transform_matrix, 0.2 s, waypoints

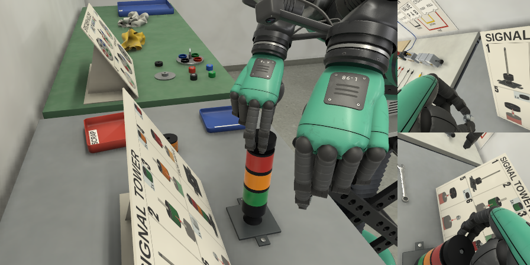R 433 300 209, 0 0 -100, 55 84 0, 43, tips 14 17 124, 24 75 125, 6 75 125, -10 43 56, -22 42 51. L 457 512 272, 1 0 -100, -56 -83 -1, 1, tips 16 -36 124, 17 -59 125, 6 -45 63, -10 -43 56, -22 -42 51. Base. Camera 614 761 518, -12 -84 -53, -99 15 -1
right matrix: -0.837 0.547 -0.004 0.433 0.547 0.837 0.003 0.300 0.005 0.000 -1.000 0.209; gripper: 0.043; thumb: 0.014 0.017 0.124; index: 0.024 0.075 0.125; middle: 0.006 0.075 0.125; ring: -0.010 0.043 0.056; little: -0.022 0.042 0.051
left matrix: 0.826 -0.564 0.008 0.457 -0.564 -0.826 0.003 0.512 0.005 -0.007 -1.000 0.272; gripper: 0.001; thumb: 0.016 -0.036 0.124; index: 0.017 -0.059 0.125; middle: 0.006 -0.045 0.063; ring: -0.010 -0.043 0.056; little: -0.022 -0.042 0.051
base: 0.000 0.000 0.000

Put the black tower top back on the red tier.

right matrix: -0.838 0.546 -0.005 0.433 0.546 0.838 0.000 0.300 0.005 -0.003 -1.000 0.198; gripper: 0.028; thumb: 0.015 0.032 0.121; index: 0.023 0.068 0.124; middle: 0.006 0.068 0.123; ring: -0.010 0.042 0.056; little: -0.021 0.042 0.051
left matrix: 0.826 -0.564 0.007 0.457 -0.564 -0.826 0.003 0.512 0.004 -0.006 -1.000 0.272; gripper: 0.000; thumb: 0.017 -0.046 0.120; index: 0.018 -0.048 0.122; ring: -0.011 -0.042 0.056; little: -0.021 -0.041 0.051
